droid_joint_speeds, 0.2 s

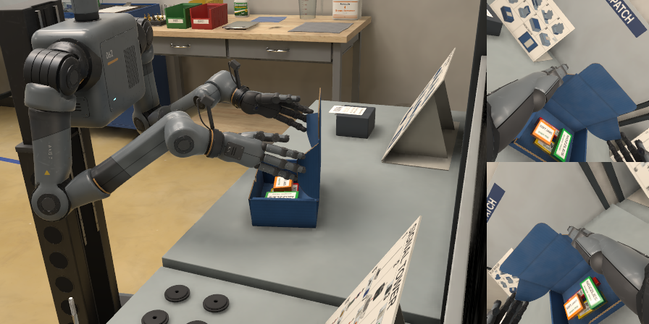R joints -9 14 -13 135 22 -53 85, 535 -120 1005, 40 88 -25, 85 -46 -24, 32, tips 58 103 74, 34 145 93, 6 158 95, -22 144 98. L joints -6 14 -31 131 -6 -50 108, 530 46 1005, 48 -84 -25, -81 -53 24, 32, tips 58 -103 74, 34 -145 94, 6 -158 94, -22 -144 97. Torso joints 654. Base. Camera 744 -1263 1477, -22 89 -41, 98 21 -5

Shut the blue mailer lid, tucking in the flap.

[0.00, 0.41, 0.15, 0.10, 0.87, -0.03, -0.34, 0.72, 0.000, 0.000, 0.000, -0.001, -0.002, 0.006, 0.000, -0.007, 0.010, 0.000, 0.000, 0.000, 0.04, 0.46, 0.07, 0.20, 0.77, 0.11, -0.28, 0.71, 0.000, 0.000, 0.000, 0.001, 0.005, 0.005, 0.000, 0.004, 0.008, 0.002, 0.002, 0.006, 0.000, 0.000, 0.000, 0.00]
